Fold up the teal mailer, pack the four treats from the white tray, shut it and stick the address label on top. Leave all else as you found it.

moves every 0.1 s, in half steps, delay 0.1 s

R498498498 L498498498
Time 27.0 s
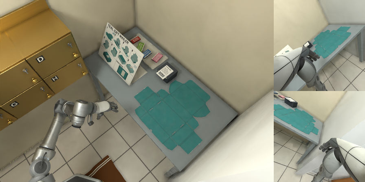C562 R505796253499600498587502549104t509490633i525612635m507613635r489613631e509794167 L448787358502600500412502452104t509510633i525388635m506387635r489387631e372798375

R498496498 L498496498
R498492498e500496502 L498492498e504496499
R498486498e500490502 L498484498e500486500
R498480500e502484500 L498478498e502480500
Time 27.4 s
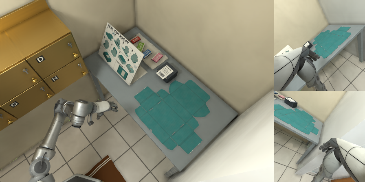C562 R505794253499600498587502549104t509490633i525612635m507613635r489613631e509793167 L448785358502600499412502452104t509510633i525388635m506387635r489387631e372796375

R498474498e500476500 L498472498e502476500
R498466498e500470500 L498466498e504470499
R498460498e500464502 L498460498e502464498
R498454500e502458500 L498454498e502458498
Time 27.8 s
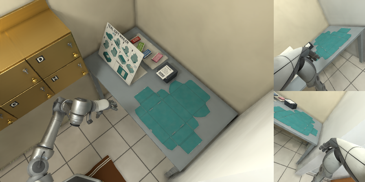C562 R505787253499600498587502549104t509490633i525612635m507613635r489613631e509786167 L448778358502600499412502452104t509510633i525388635m506387635r489387631e373789375

R498450498e500456502 L498450498e502454498
R498446498e502452502 L498446498e508452499
R498450498e500456502 L498448498e506454501
R498458498e502464502 L498458498e504462501
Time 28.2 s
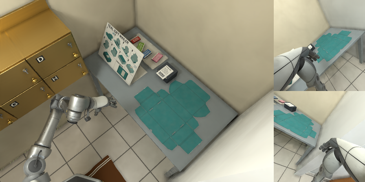C562 R505776253499600498587502549104t509490633i525612635m507613635r489613631e509775167 L448767358502600499412502452104t509510633i525388635m506387635r489387631e373779375

R498458498e502464502 L498460500e504464501
R498456500e502460500 L500458500e502460500
R498454498e500458502 L498454498e502458500
R498460498e500464502 L498460498e504462501
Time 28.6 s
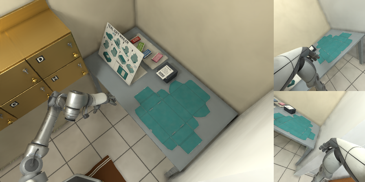C562 R505767253499600498587502549104t509490633i525612635m507613635r489613631e509766167 L448758358502600499412502452104t509510633i525388635m506387635r489387631e373770375

R498464498e500468500 L498464498e504466501
R500468498e500470500 L498466498e502470500
R498462498e500466502 L498460498e504464501
R498462498e500466502 L498462498e502466500
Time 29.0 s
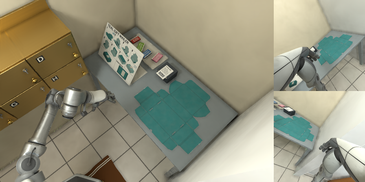C562 R505759253499600498587502549104t509490633i525612635m507613635r489613631e509758167 L448750358502600499412502452104t509510633i525388635m506387635r489387631e373762375

R498464498e502470500 L498466498e504468501
R498460498e502464502 L498460498e504464501
R498458498e500460500 L498456498e504460501
R498460498e500462500 L498460498e502462500
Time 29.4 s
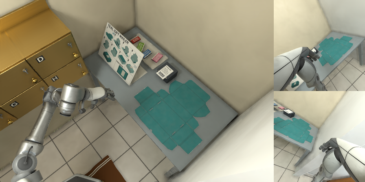C562 R505751253499600498587502549104t509490633i525612635m507613635r489613631e509750167 L448741358502600499412502452104t509510633i525388635m506387635r489387631e373754375

R498456498e502460502 L498456498e504460501
R498452500e501458504 L498452498e504456499
R498456498e500460502 L498454498e502456500
R498462498e502466500 L498462498e502464500
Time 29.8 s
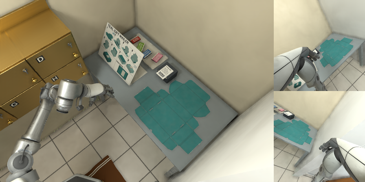C562 R505741253499600498587502549104t509490633i525612635m507613635r489613631e509741167 L448732358502600499412502452104t509510633i525388635m506387635r489387631e373744375

R498460498e500464502 L498460498e504464501
R498462498e500466502 L498462498e504464501
R498462498e502466500 L496462497e504466501
R498458498e500462502 L498456498e504462501
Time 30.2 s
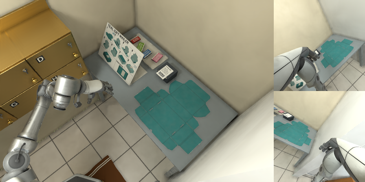C562 R505733254499600498587502549104t509490633i525612635m507613635r489613631e509732167 L448724358502600499412502452104t509510633i525388635m506387635r489387631e373736375

R496462497e500466502 L498462498e504464501
R496466497e502470500 L498468498e504470501
R498462498e502466500 L498462498e504466501
R498456498e500460502 L498454498e504458501
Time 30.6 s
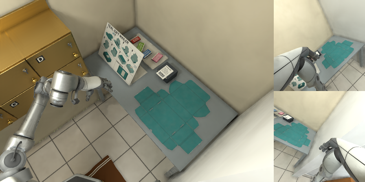C562 R505725253499600498587502549104t509490633i525612635m507613635r489613631e509724167 L448716358502600499412502452104t509510633i525388635m506387635r489387631e373728375

R498460498e502464502 L497460495e504462501
R498460498e502464502 L497460495e504462501
R498456498e500460502 L498454498e504458501
R498460498e502464500 L498460498e504462501
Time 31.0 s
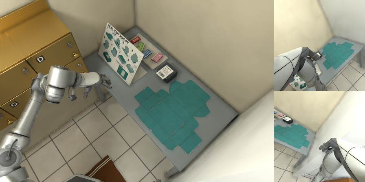C562 R505716254499600498587502549104t509490633i525612635m507613635r489613631e509715167 L448707358502600499412502452104t509510633i525388635m506387635r489387631e373719375

R498458498e502462500 L498460498e504462501
R498456498e500460502 L498456498e504458501
R498460498e502464500 L498460498e504462501
R496460497e502464502 L498458498e504462501
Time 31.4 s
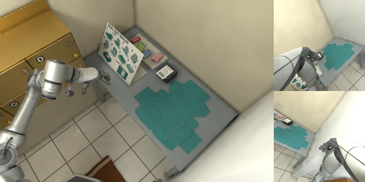C562 R505707254499600498587502549104t509490633i525612635m507613635r489613631e509706167 L448698358502600499412502452104t509510633i525388635m506387635r489387631e373710375

R496456497e502460502 L498456498e504460501
R498458498e502462500 L498458498e502460500
R498466498e500466498 L496466497e500464500
R498474498e500476500 L496472497e500474500
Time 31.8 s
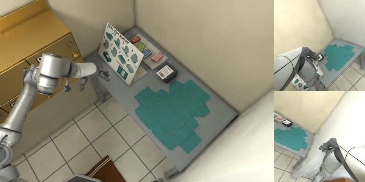C562 R505699254499600498587502549104t509490633i525612635m507613635r489613631e509698167 L448690358502600499412502452104t509510633i525388635m506387635r489387631e372701375

R499478496e500482502 L499478496e504480501
R498484498e502490502 L501484496e506486501
R498490498 L498488498e506492499
hold
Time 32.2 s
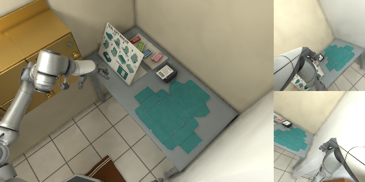C562 R505696254499600498587502549104t509490633i525612635m507613635r489613631e509694167 L448687358502600499412502452104t509510633i525388635m506387635r489387631e372698375

hold
L498498498
L502502498
L514520500
L532550502498500500500e523544493
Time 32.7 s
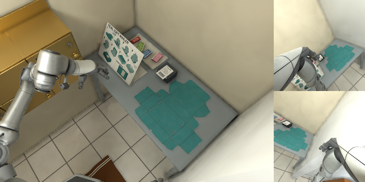C562 R505696253499600498587502549104t509490633i525612635m507613635r489613631e509694167 L449687359502600499412502452104t509510633i525388635m506387635r489387631e373699375

L552586505496500501500e534578487
L568624505494500501500e539604477
L575660498494498501500e537630465
L571690485496498501500e529652449
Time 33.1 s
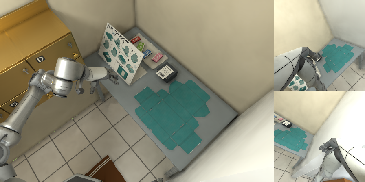C562 R505696253499600498587502549104t509490633i525612635m507613635r489613631e509695167 L462710360501600495412499452104t509510633i525388635m506387635r489387631e380721370

L559710470498498502500e518666430
L543726451e503676407
L526726431500500500500e487672389
L506716414502500502500e475658375
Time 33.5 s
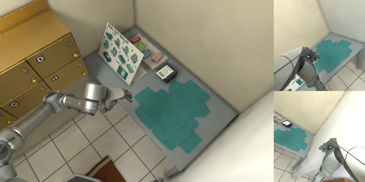C562 R505696254499600498587502549104t509490633i525612635m507613635r489613631e509694167 L474757352499600492413496451104t509510633i525388635m506387635r489387631e381758351

L491694404504500503500e466638366
L481664401506502501500e462614366
L477632402e463590374
L477598414504500501500e466566392
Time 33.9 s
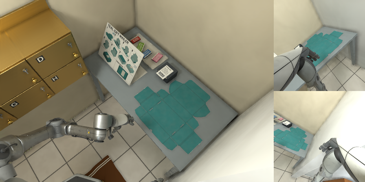C562 R505696253499600498587502549104t509490633i525612635m507613635r489613631e509694167 L472796332497600494413495452104t509510633i525388635m506387635r489387631e373783323

L479568433504500501500e475542418
L486542456504502501500e483526445
L493518479
hold
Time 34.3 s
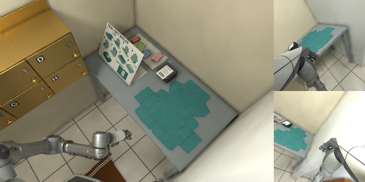C562 R505696253499600498587502549104t509490633i525612635m507613635r489613631e509695167 L469810319497600497412496452104t509510633i525388635m506387635r489387631e368790310

L496500501
hold
hold
hold
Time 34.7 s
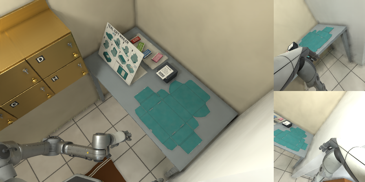C562 R505696253499600498587502549104t509490633i525612635m507613635r489613631e509695167 L468810319497600497412496452104t509510633i525388635m506387635r489387631e368790310

hold
L496496499
hold
hold
L498498500
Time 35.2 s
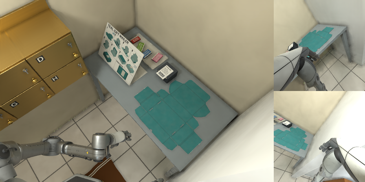C562 R505696253499600498587502549104t509490633i525612635m507613635r489613631e509695167 L468810319497600497412496452104t509510633i525388635m506387635r489387631e368790310

hold
B501501501
B507506508
B517517520
B526527531
B533534538
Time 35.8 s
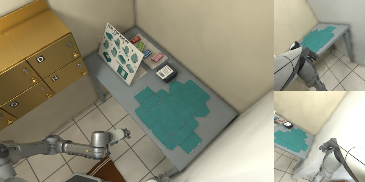C562 R505695263499600499585502552104t509490633i525612635m507613635r489613631e514695185 L466809329497600498414497448104t509510633i525388635m506387635r489387631e365790320

B535536541
B531532537
B523523527
B512512514
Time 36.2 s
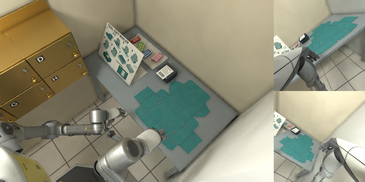C562 R503697304499600497579503562104t509490633i525612635m507613635r489613631e521694219 L457811363498600496421495439104t509510633i525388635m506387635r489387631e359790337

hold
hold
hold
hold
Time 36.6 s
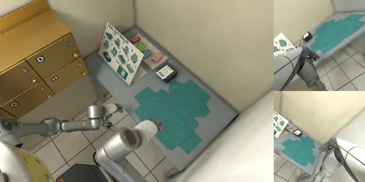C562 R502695303499600498578502563104t509490633i525612635m507613635r489613631e521694221 L455809363498600497422496438104t509510633i525388635m506387635r489387631e358790338

hold
hold
hold
hold
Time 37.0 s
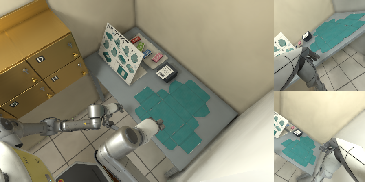C562 R503696306499600498578502563104t509490633i525612635m507613635r489613631e521694221 L455810365498600496422496438104t509510633i525388635m506387635r489387631e358790338

hold
hold
R499502504
R501508508502498500500
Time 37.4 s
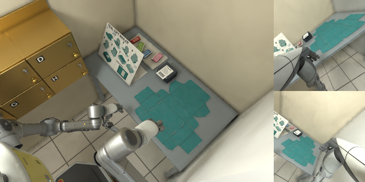C562 R503696305499600498578502563104t509490633i525612635m507613635r489613631e521695221 L455810364498600497422496438104t509510633i525388635m506387635r489387631e358790338

R504518515504494503500e499536510 Le504498503
R509532521503490505500e497560520
R514548530505488505500e493580521
R521564535509488505500e488598516
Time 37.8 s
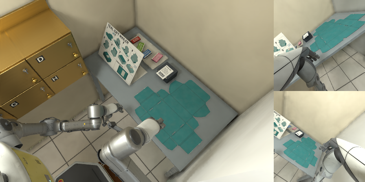C562 R504701309496600500574503567104t509490633i525612635m507613635r489613631e520706224 L455809364498600497422496438104t509510633i525388635m506387635r489387631e358790338

R527578536511488506500e480614513
R532592533511490506500e468632512
R535606525512492504500e452644510
R538622515512496502500e437650500
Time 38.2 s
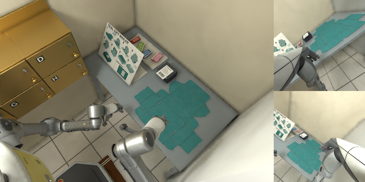C562 R511719317491599507568501574104t509490633i525612635m507613635r489613631e513734226 L455810364498600497422496438104t509510633i525388635m506387635r489387631e358790338

R540636501510500501500e422650491
R540648485506504499500e405646485
R537656469503508496500e392638479
R529664451497510495500e382624476
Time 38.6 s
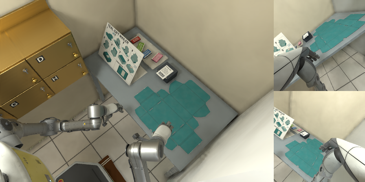C562 R520750317490599513568497573104t509490633i525612635m507613635r489613631e494765223 L455810364498600496422496438104t509510633i525388635m506387635r489387631e358790338

R519662438491512495500e378608475
R508656428487512494500e378590475
R498644423485510494500e384572476
R491628422482510496500e396554478
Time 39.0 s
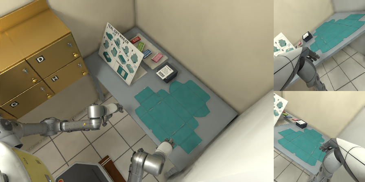C562 R525785303493599508574500568104t509490633i525612635m506613635r489613631e467786217 L455810364498600496422496438104t509510633i525388635m506387635r489387631e358790338

R486606427482508498500e411538484
R482584439484506498500e429528488
R486556456488504498500e451518491
R491530475492502499500e474508496
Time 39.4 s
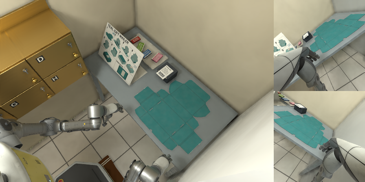C562 R522807288494600497577507563104t509490633i525612635m507613635r489613631e451792213 L455810364498600496422496438104t509510633i525388635m506387635r489387631e358790338

R495510491
hold
R498498500
hold
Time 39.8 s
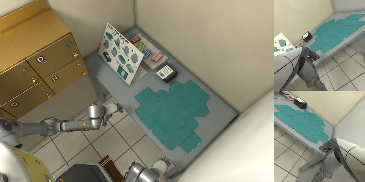C562 R522810286494600494577508563104t509490633i525612635m507613635r489613631e450793213 L455810364498600496422496438104t509510633i525388635m506387635r489387631e358790338

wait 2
R498496500
hold
R496496499
hold
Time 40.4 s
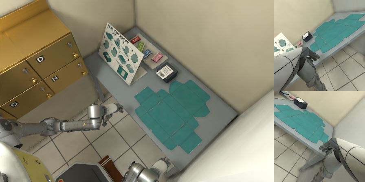C562 R522810286495600494577508563104t509490633i525612635m507613635r489613631e450793213 L455810364498600496422496438104t509510633i525388635m506387635r489387631e358790338

hold
hold
B503500500
B510500500
B520500500
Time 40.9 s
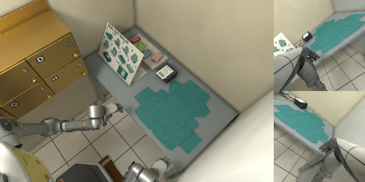C562 R522809286495600494577508563104t509490633i525612635m507613635r489613631e451793214 L456809365498600497422496438104t509510633i525388635m506387635r489387631e360790340

B530501501
B539501501
R502500502 B546500500
B551500500
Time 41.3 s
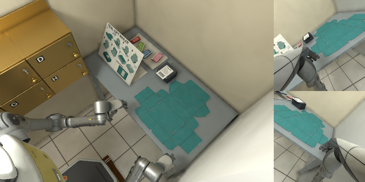C562 R533810296495600494577508563104t509490633i525612635m507613635r489613631e464793225 L467810374498600497422496438104t509510633i525388635m506387635r489387631e372790350

B553500501
B552500501
B549501500
B545501500
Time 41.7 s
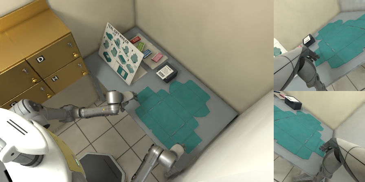C562 R551810311494600494577508563104t509490633i525612635m507613635r489613631e481793240 L484810389498600496422496438104t509510633i525388635m506387635r489387631e389790365

B538500501
B529500501
B519500500
hold
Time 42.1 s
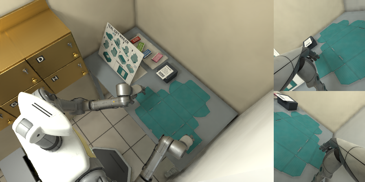C562 R562810321494600494577508563104t509490633i525612635m507613635r489613631e491793248 L496810400498600496422496438104t509510633i525388635m506387635r489387631e399790373

hold
hold
hold
hold
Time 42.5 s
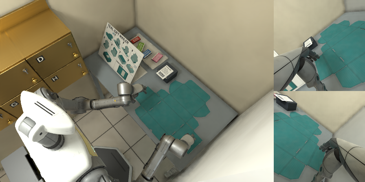C562 R562809321495600495577508563104t509490633i525612635m507613635r489613631e491793248 L496809399498600497422496438104t509510633i525388635m506387635r489387631e399790373

hold
hold
hold
hold
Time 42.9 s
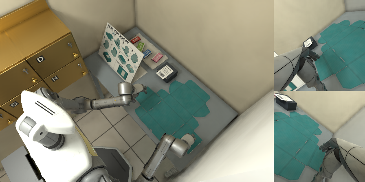C562 R563810322494600494577508563104t509490633i525612635m507613635r489613631e491793248 L496810400498600496422496438104t509510633i525388635m506387635r489387631e399790373

hold
hold
Lt500503499i500495498m500498499
Lt499512495i500488494m500490495r500495497
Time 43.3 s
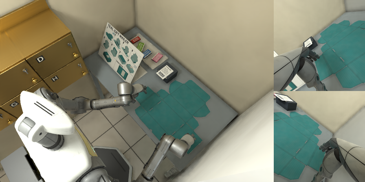C562 R563810322495600494577508563104t509490633i525612635m507613635r489613631e491793248 L496810400498600496422496438104t509510633i525387635m506387635r489387631e399790373

Lt498520490i500476484m500482489r500489494
Lt498524484i500472479m500477483r500475483
Lt498517487i500484485m500480483r500475481
Li500493491r500485486
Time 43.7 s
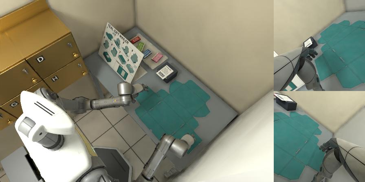C562 R563810322495600494577508563104t509490633i525612635m507613635r489613631e491793248 L496810400498600497422496438104t506534620i525361617m507365621r489367619e399790373

Lt500503497
Lm500499498r500498497
Li500499499
Rt500497499i500505498m500502499
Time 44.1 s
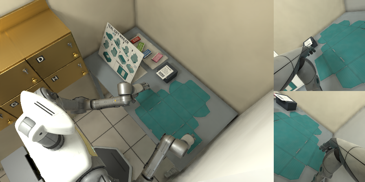C562 R563810322495600494577508563104t509490633i525612635m507613635r489613631e491793248 L496810400498600497422496438104t506539615i525358612m507357612r488357608e399790373

Rt499488495i500515492m500510495r500505497
Rt498478488i500521487m500516490r500515491
Rt498476485i500522483m500522484r500522485
Rt498483488i500518483m500519483r500521484
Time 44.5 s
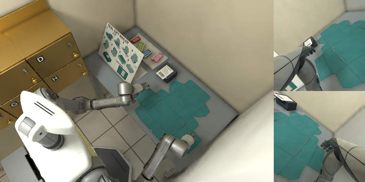C562 R563810322495600494577508563104t507477626i525634622m507630625r489628622e491793248 L496810400498600496422496438104t506539615i525358612m507357612r488357608e399790373

Ri500509490r500512489
Rm500506494r500507493
Rt500497496r500504495
Rt500498498r500503497
